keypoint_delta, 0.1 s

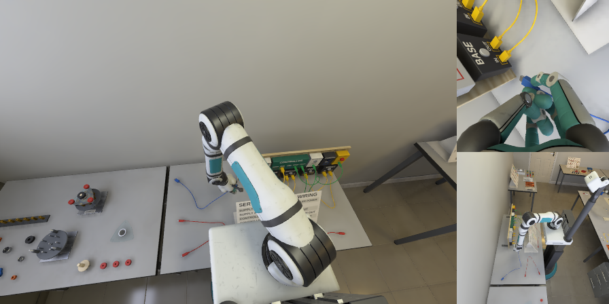R 31 967 462, 37 91 19, -92 39 -3, 22, tips 0 32 89, 11 -7 144, -6 -8 127, -11 9 145, 18 4 104. Base. Camera 1874, 0 80 60, 100 0 0

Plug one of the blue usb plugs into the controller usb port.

R528454495483510495490503486t500496511i484509488m494491485r514488488l502502489 B500500500
